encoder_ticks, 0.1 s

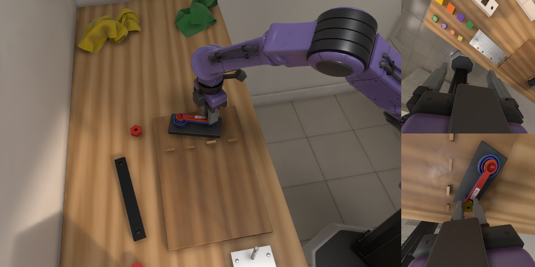R joints 139 19 -58 98 50 -58 -60, 322 -628 81, 1 0 -100, -8 -100 0, 24. L joints 141 -8 46 53 16 -114 78, 526 -21 345, 0 0 -100, 0 -100 0, 94. Torso joints 754. Base. Camera 681 -155 848, -32 -47 -82, -81 59 -2
3629,2267,1390,3160,2616,1391,1363,24,3653,1959,2568,2647,2226,748,2937,94,754,0,0,2048

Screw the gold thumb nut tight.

3576,2236,1362,3161,2711,1353,1745,0,3655,1959,2568,2648,2226,748,2937,94,754,0,0,2048
